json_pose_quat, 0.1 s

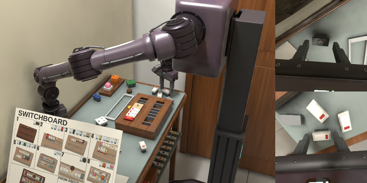R 267 -269 60, 0 0 -100, 92 -39 0, 56. L 580 275 75, 0 0 -100, -57 -82 0, 57. Base. Camera -171 1081 935, 35 -77 -53, -91 -40 -1
{"right": {"position": [0.267, -0.269, 0.060], "rotation": [0.001, 0.833, 0.553, -0.001], "gripper": 0.056}, "left": {"position": [0.580, 0.275, 0.075], "rotation": [0.000, -0.955, 0.298, -0.001], "gripper": 0.057}, "base": [0.000, 0.000, 0.000]}

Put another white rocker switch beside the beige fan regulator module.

{"right": {"position": [0.266, -0.270, 0.053], "rotation": [0.001, 0.833, 0.554, 0.000]}}
